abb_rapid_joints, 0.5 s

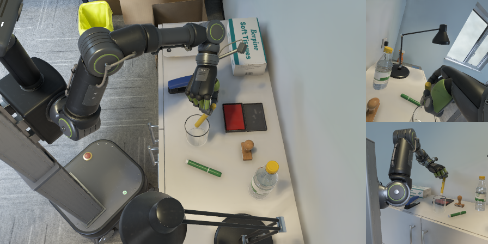R joints 157 6 -21 86 137 103 -30, 343 -419 1001, -15 -41 -90, -93 -25 27, 6, tips 18 35 97, 21 64 97, 6 50 62, -12 48 55, -26 46 51. Torso joints 623. Camera -38 -692 1793, 33 34 -88, 68 -74 -3
MoveAbsJ [156.7,5.7,-20.8,86.1,137.1,103.0,-30.1], vmax, fine, tool0;
g_MoveTo 5.8;
Set_thumb [17.8,35.2,96.7];
Set_index [21.2,64.2,97.0];
Set_middle [6.4,50.2,61.7];
Set_ring [-11.8,48.3,54.8];
Set_little [-26.2,45.9,51.0];
Set_torso [623.1];

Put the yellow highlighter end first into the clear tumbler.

MoveAbsJ [155.3,7.8,-24.4,82.1,140.8,102.9,-20.1], vmax, fine, tool0;
g_MoveTo 0.0;
Set_thumb [19.8,40.2,94.7];
Set_index [22.2,59.2,95.0];
Set_middle [6.4,50.2,60.7];
Set_ring [-11.8,48.4,54.6];
Set_little [-26.0,45.9,51.0];
